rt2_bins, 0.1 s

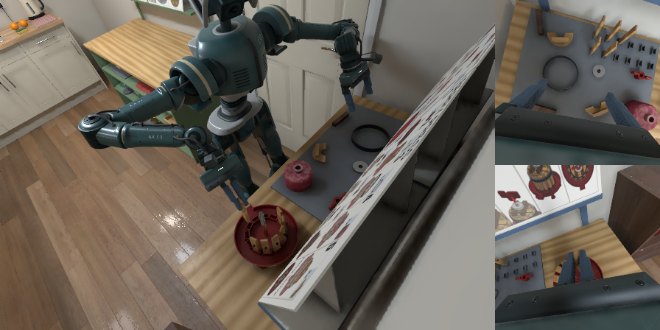R 440 -414 1123, 77 -17 -62, -22 -98 0, 9. L 462 200 1064, 42 -1 -91, -3 -100 0, 110. Base. Camera 758 -596 1701, -52 38 -76, 73 67 -16

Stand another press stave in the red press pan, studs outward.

0 128 124 114 126 128 127 254 128 128 128 128 128 128 0 128 128 128
